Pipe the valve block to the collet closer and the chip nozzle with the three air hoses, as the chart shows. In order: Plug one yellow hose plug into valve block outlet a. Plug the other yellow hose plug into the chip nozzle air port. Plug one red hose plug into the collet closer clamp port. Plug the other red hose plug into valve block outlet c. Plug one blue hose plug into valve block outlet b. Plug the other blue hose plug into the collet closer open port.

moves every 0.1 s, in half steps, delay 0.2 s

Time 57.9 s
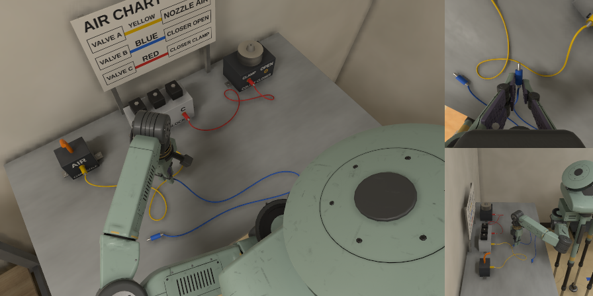C561 R464706350500600499538501592013e454660262

R518506593502550500500
R510510578502538500500
R495518566502526500500
R482524556502514500500
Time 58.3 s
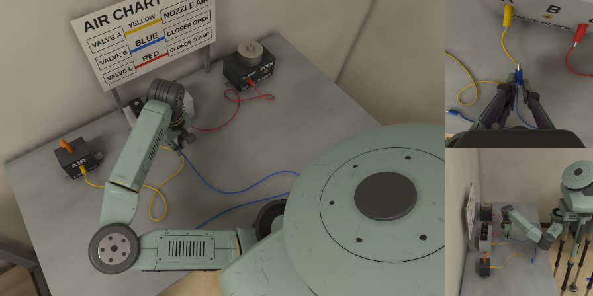C561 R470707372500600499574501567013e448662286

R478522545
R479514536
R483506524
R488502517
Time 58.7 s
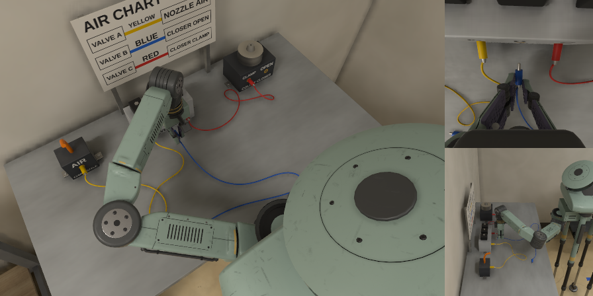C561 R467711385500600500582500557013e447664298

hold
hold
R500500500
hold
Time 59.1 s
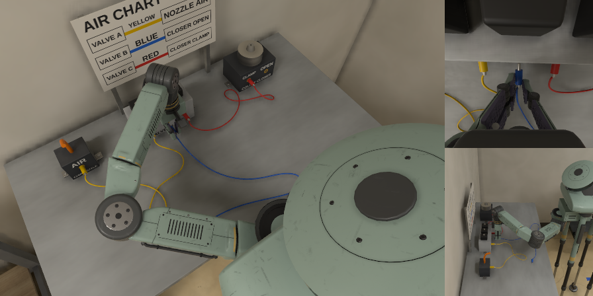C561 R465712388500600500582500557013e447665301

hold
R500500502
R497500506
R495500509
R493500509
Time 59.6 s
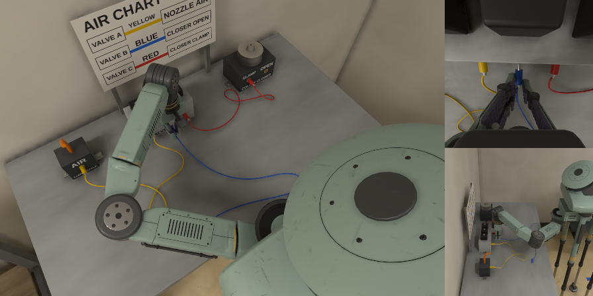C561 R465712389500600501582500557013e447665301

R493500509
R493500509
R495500509
R493500509
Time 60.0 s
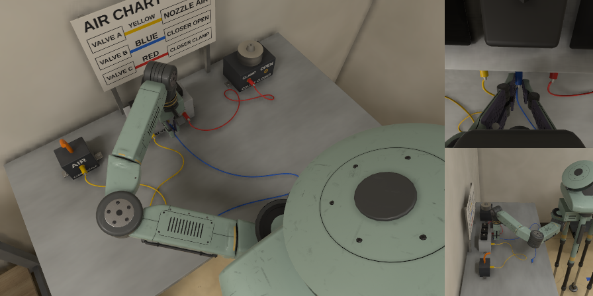C561 R463712391500600500582500557013e448665302

R492500511
R492500511
R492500511
R490500513
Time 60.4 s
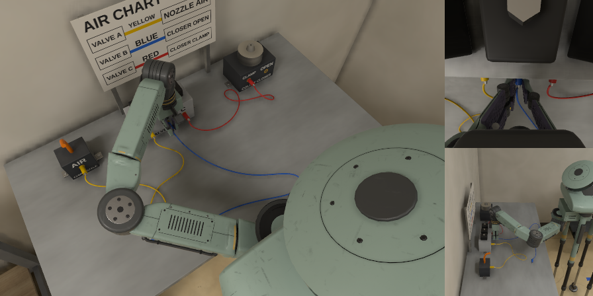C561 R462712392500600500582500557013e448665304

R490500517
R488500517
R488500517
R485500520
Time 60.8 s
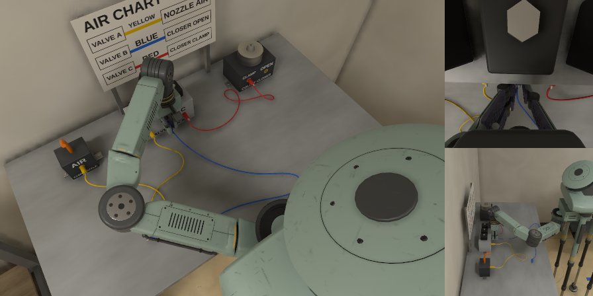C561 R461712393501600499582500557013e448665306

R500502502504500503500
hold
R502500498
hold
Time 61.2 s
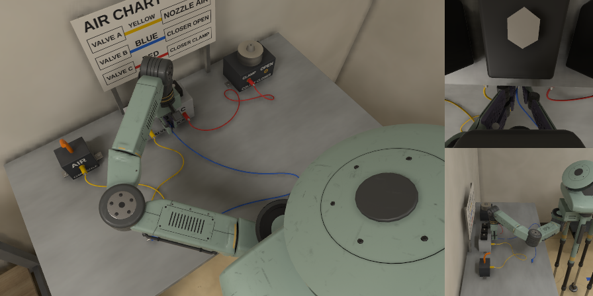C561 R461712394500600499582500557013e448665307

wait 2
R502498500502500500500
hold
R502498498
hold
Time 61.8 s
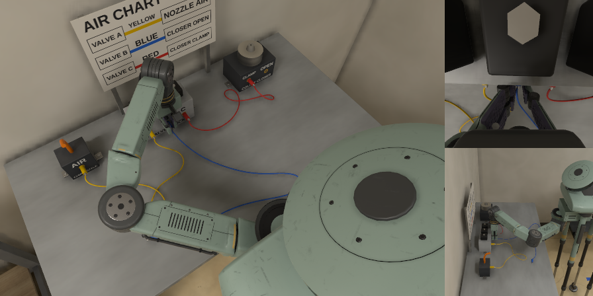C561 R461712394500600500582500557013e448665306

hold
R502498500500500500517
hold
hold
R498500500
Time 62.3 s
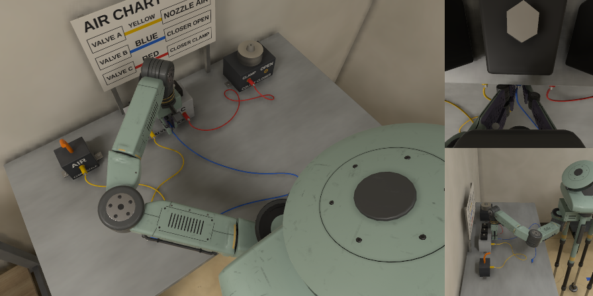C561 R461712394500600500582500557016e448665305

hold
hold
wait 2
R505482493
R513462480
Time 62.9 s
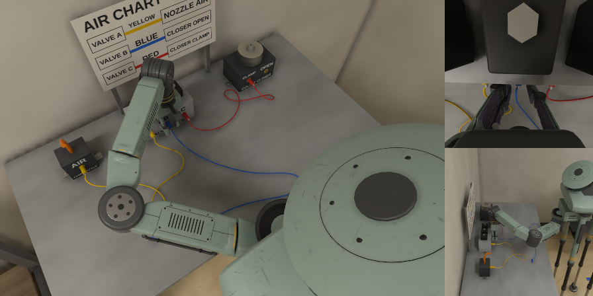C561 R461712394500600500582500557030e448665305

R523460449500494500500
R531472417500484500500
R521484392500464500500
R502492377498446498500
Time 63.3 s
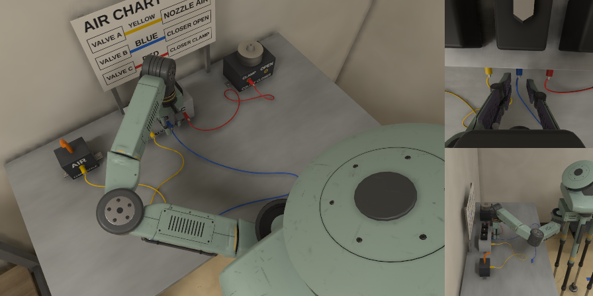C561 R464706389500600500581500559030e448662301

R489496371498434498500
R485498369498430498500
R485500369498428498500
R485500369498428498500
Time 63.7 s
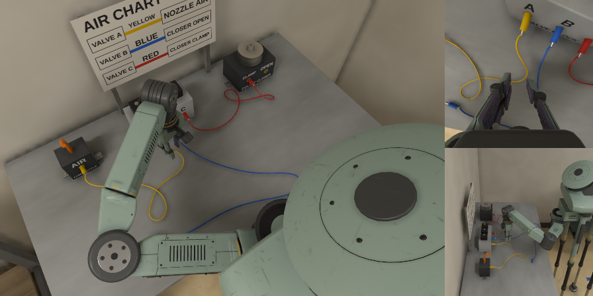C561 R465704365499600501557500582030e449660277

R482500364498426500500
R483502369498428500500e578498371
R483506371498432498500e587504378
R484512379498442498500e589510393
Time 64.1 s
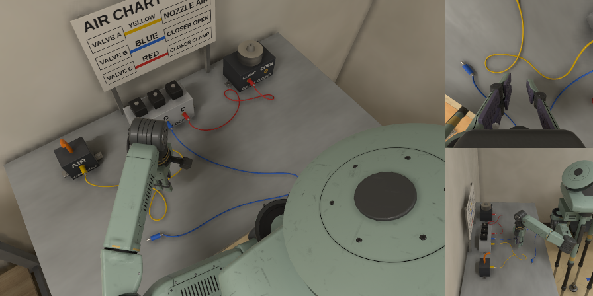C561 R462704338499600501509499600030e460660248

R487520401498458500500
R491524428498472500500
R494520457
R495514475
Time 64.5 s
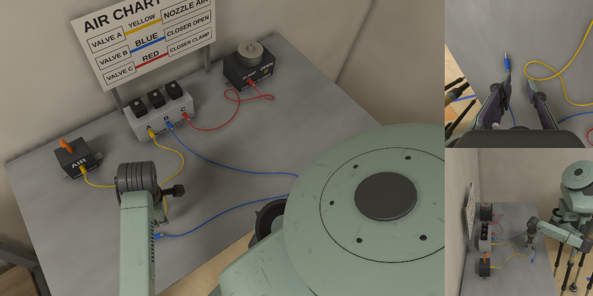C561 R459706313499600501468499595030e477662226

R497508490
hold
hold
R500500500
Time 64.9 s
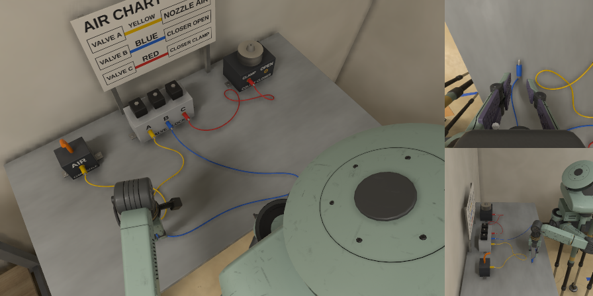C561 R458709307500600500463500593030e482665221

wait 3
R500520500500498500496
R500542500
R500554500
R500550502
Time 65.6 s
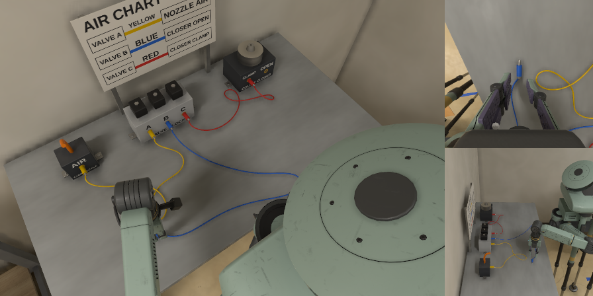C561 R458711307500600500463500593029e482666221

R500538502
R500524500
R500510500
hold
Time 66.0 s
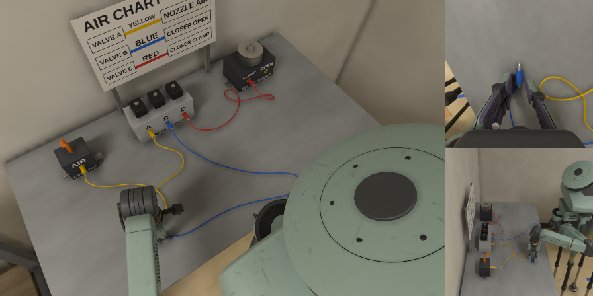C561 R458721307500600500462500593026e481671221

hold
R500500500500500500481
hold
hold
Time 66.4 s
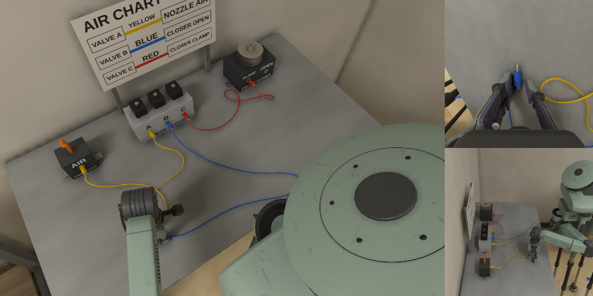C561 R458722307500600500462500593026e481671221

hold
hold
hold
hold
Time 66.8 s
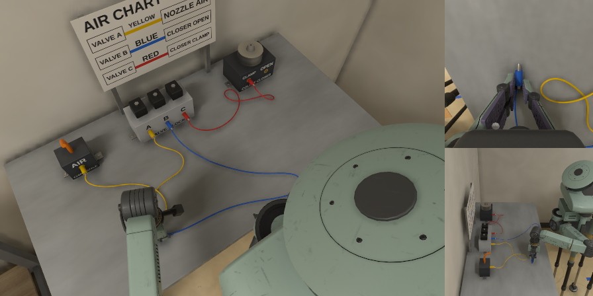C561 R458722307500600500462500593013e481671221

hold
hold
hold
R500480500
R502456502500502500500
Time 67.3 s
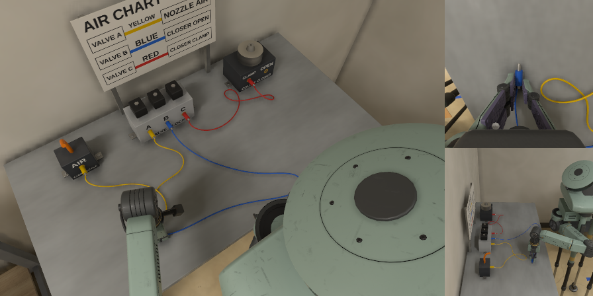C561 R458722307500600500462500593013e481671221

R514434518500506500500
R529428538500512500500
R552446567500520500500
R571472590500526500500
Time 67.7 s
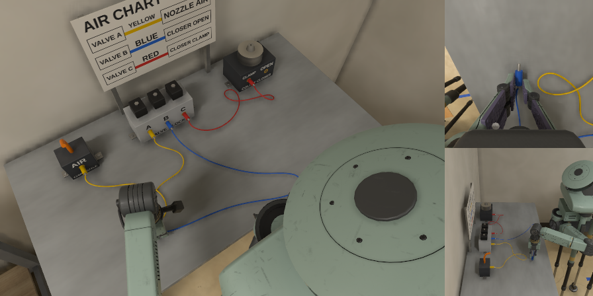C561 R459714308500600500464500593013e481667222

R579492601500530498500e432458590
R583500604500532498500
R583502604502532498500
R581502604502530498500
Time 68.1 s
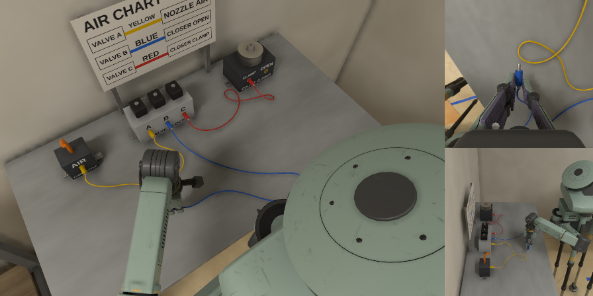C561 R472706325499600499480500598013e469658236

R581502604502530498500
R581500604502530498500e449494653
R583498604502532498500e460502660
R581500602502532498500e479502659
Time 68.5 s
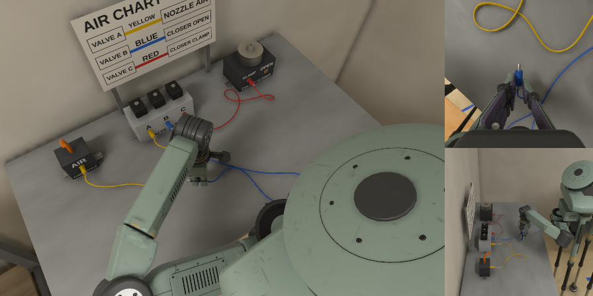C561 R487706344499600499499501600013e457650262

R579502603502530500500e488518664
R581502606502530500500e503518662
R581504606500532498500
R581502604502530498500
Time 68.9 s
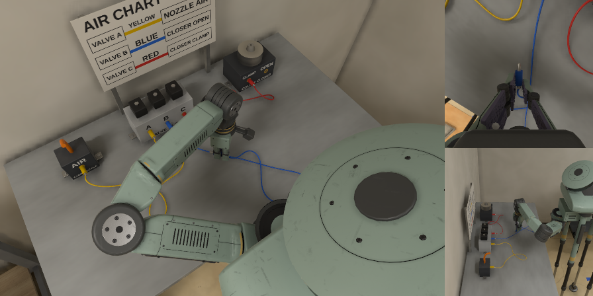C561 R505706367499600500524500597013e451651296

R583502604502530500500
R581502604502530500500
R581502606502532500500
R581502606504532499500
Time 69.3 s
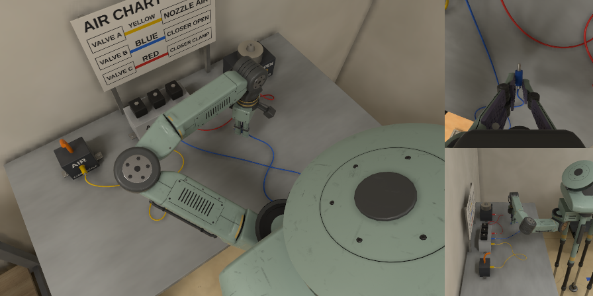C561 R522706389500600499545501589013e458651326

R579502601504530499500
R579502603502530500500
R575504601502530500500
R573506601502530500500
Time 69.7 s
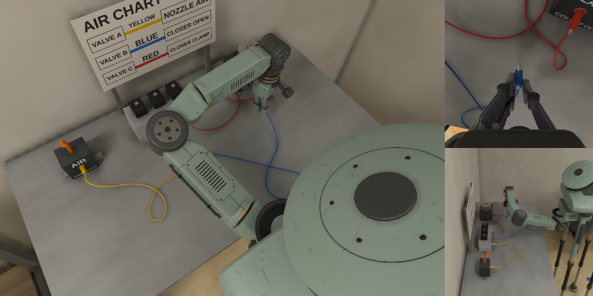C561 R539707410500600500564500577013e473653350

R559510589504524501500
R542512578504520501500
R517518569502514500500
R496526562502508500500e536510521
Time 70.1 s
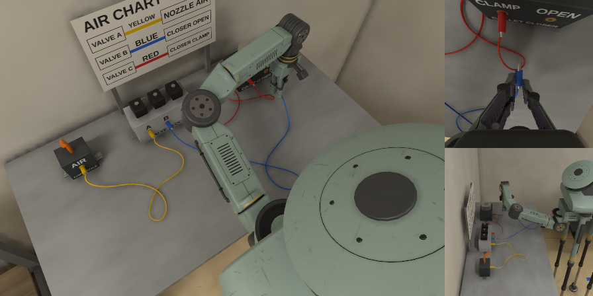C561 R554708430500600499578501563013e491656366

R483524552e521506511
R479516540e513504508
R480510528
R483504520
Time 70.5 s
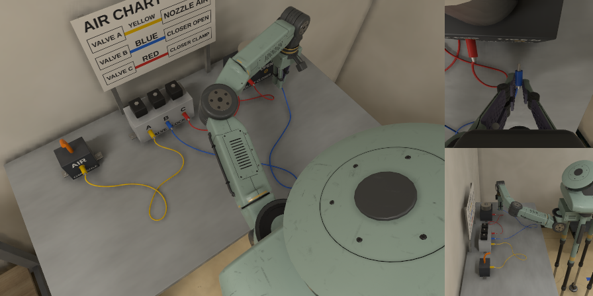C561 R555711443500600499582500557013e500659372

hold
R497500504
hold
hold
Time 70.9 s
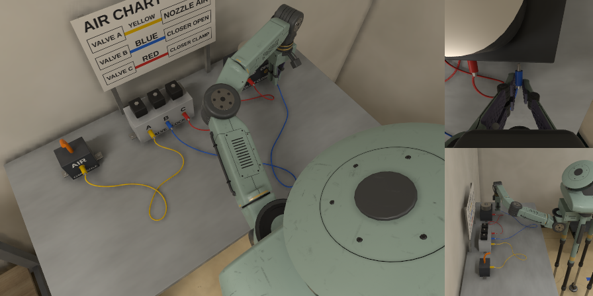C561 R552713447500600500582500558013e501660372

hold
R498500502
R495498505
R493498507
R493498509
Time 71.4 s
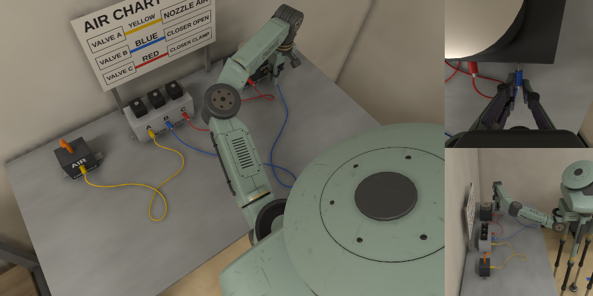C561 R552713447500600500582500558013e502660372

R493500509
R493500509
R493500509
R495500509
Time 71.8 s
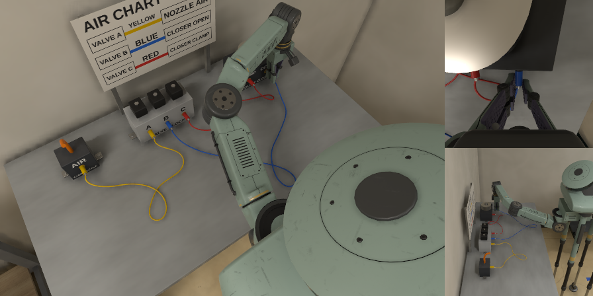C561 R551712449500600500582500558013e502660373

R492500511
R492500513
R492500513
R490500515
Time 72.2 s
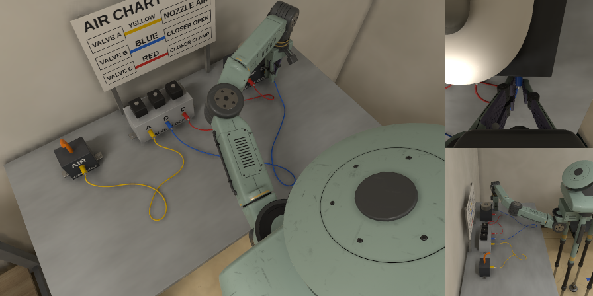C561 R550712450500600499582500558013e504661373

R488500517
R487500519
R488500517
R500502502500500500500
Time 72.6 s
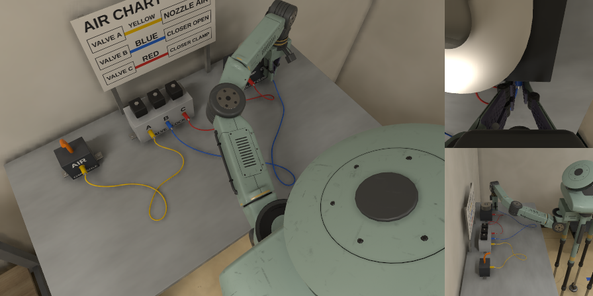C561 R549712452501600498582500557013e505661374

R500500502504500501500
hold
R498500502
hold
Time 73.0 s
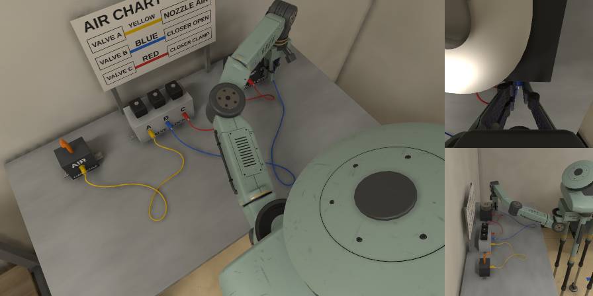C561 R549712452500600499582500557013e505661374

hold
hold
R500500502502500500500
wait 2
R500500498
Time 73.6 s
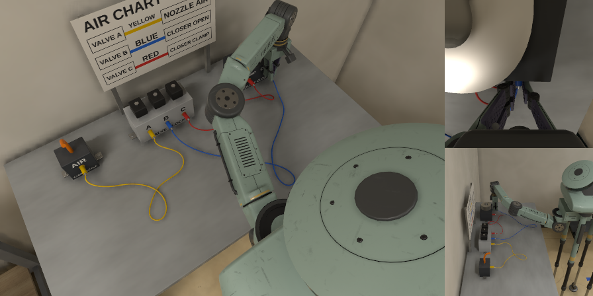C561 R549712452500600500582500557013e504661374

R501500496
hold
hold
R500498498500500500517
